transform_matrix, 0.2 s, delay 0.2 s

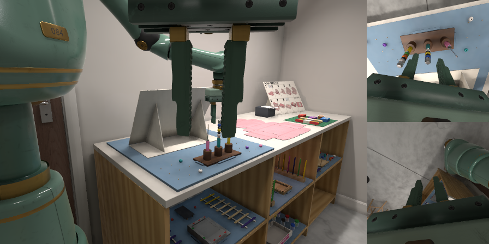R 417 -168 1102, 0 0 -100, -100 -8 0, 26. L 421 474 964, 0 1 -100, -89 -46 0, 41. Base. Camera 430 -345 1142, -18 96 -23, 98 18 0
right matrix: 0.076 -0.997 -0.003 0.417 -0.997 -0.076 -0.002 -0.168 0.002 0.003 -1.000 1.102; gripper: 0.026
left matrix: 0.465 -0.886 -0.002 0.421 -0.885 -0.465 0.006 0.474 -0.006 -0.001 -1.000 0.964; gripper: 0.041
base: 0.000 0.000 0.000

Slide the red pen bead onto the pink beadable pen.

right matrix: 0.076 -0.997 -0.003 0.417 -0.997 -0.076 -0.002 -0.169 0.002 0.003 -1.000 1.102
left matrix: 0.464 -0.886 0.000 0.421 -0.886 -0.464 0.007 0.474 -0.006 -0.003 -1.000 0.967
